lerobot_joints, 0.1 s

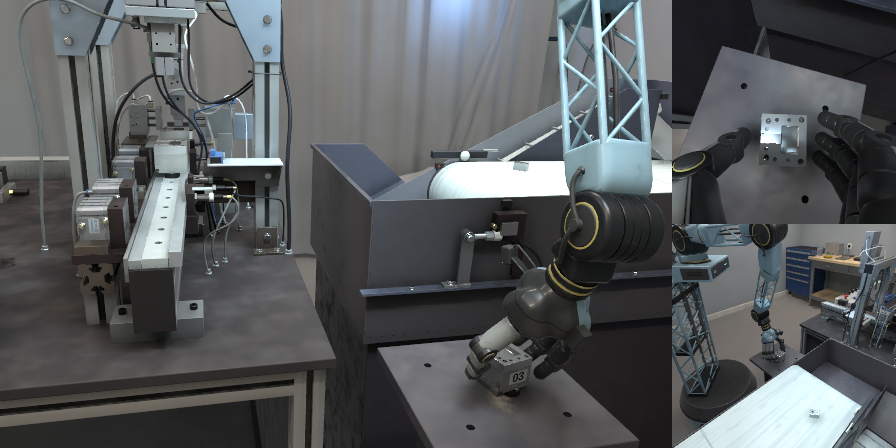R joints 32 79 13 126 -164 52 -104, 508 -164 46, 37 -24 -90, -53 -85 0, 84, tips 0 -55 176, 30 52 178, 0 52 178, -30 52 178. Torso joints 680. Camera 370 577 484, 49 -81 -32, -85 -53 4
{"j1.pos": 32.4, "j2.pos": 78.8, "j3.pos": 13.3, "j4.pos": 125.8, "j5.pos": -163.7, "j6.pos": 52.5, "j7.pos": -103.9, "grip.pos": 55, "thumb_x.pos": 0.0, "thumb_y.pos": -55.0, "thumb_z.pos": 175.6, "index_x.pos": 30.3, "index_y.pos": 52.4, "index_z.pos": 177.9, "middle_x.pos": 0.0, "middle_y.pos": 52.4, "middle_z.pos": 177.9, "ring_x.pos": -30.3, "ring_y.pos": 52.4, "ring_z.pos": 177.9, "t1.pos": 680.2}

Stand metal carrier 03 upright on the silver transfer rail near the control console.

{"j1.pos": 32.4, "j2.pos": 78.8, "j3.pos": 13.3, "j4.pos": 125.8, "j5.pos": -163.7, "j6.pos": 52.6, "j7.pos": -103.9, "grip.pos": 43, "thumb_x.pos": 0.0, "thumb_y.pos": -44.4, "thumb_z.pos": 175.6, "index_x.pos": 30.3, "index_y.pos": 41.8, "index_z.pos": 177.9, "middle_x.pos": 0.0, "middle_y.pos": 41.8, "middle_z.pos": 177.9, "ring_x.pos": -30.3, "ring_y.pos": 41.8, "ring_z.pos": 177.9, "t1.pos": 680.4}
